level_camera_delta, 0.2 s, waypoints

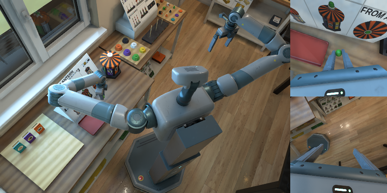R 583 1014 982, 0 100 0, 91 0 42, 128. L -194 1424 794, 0 100 0, 10 1 99, 27. Base. Camera 1490, 8 87 49, 100 -9 0

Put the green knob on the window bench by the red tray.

R501501501500500500500 L499549491500503500474 B500500500
